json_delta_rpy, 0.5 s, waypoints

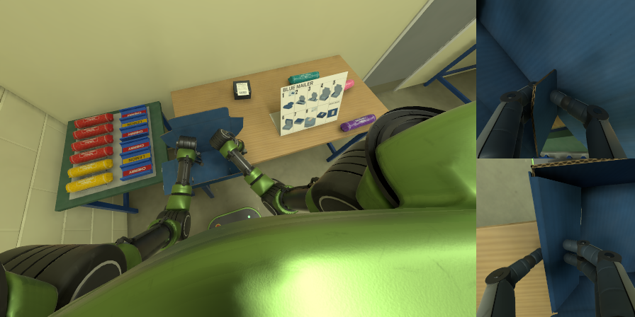R 450 -118 69, 0 1 -100, 2 100 1, 26, tips 0 -24 143, 12 19 144, -12 19 144. L 525 107 26, 33 -17 -93, -62 70 -35, 0, tips 0 0 138, 12 -13 147, -12 -12 146. Base. Camera 89 -19 893, 39 -12 -91, -30 -95 0

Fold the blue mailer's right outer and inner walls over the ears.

{"right": {"position": {"x": 1.1, "y": 2.3, "z": -1.4}, "rotation": {"roll": -1.1, "pitch": -0.2, "yaw": 0.1}, "grip": 0.28, "thumb": {"thumb_x": 0.0, "thumb_y": -3.1, "thumb_z": 1.8}, "index": {"index_x": 0.0, "index_y": 7.4, "index_z": 2.4}, "middle": {"middle_x": 0.0, "middle_y": 6.2, "middle_z": 2.5}}, "left": {"position": {"x": -0.4, "y": -0.9, "z": -4.0}, "rotation": {"roll": -0.2, "pitch": 0.7, "yaw": -0.3}, "thumb": {"thumb_x": 0.0, "thumb_y": -8.1, "thumb_z": -4.0}, "index": {"index_x": 0.0, "index_y": 18.0, "index_z": -8.4}, "middle": {"middle_x": 0.0, "middle_y": 13.9, "middle_z": -5.2}}, "base": {"forward": -0.4, "left": 0.1, "turn_left": 0.0}}
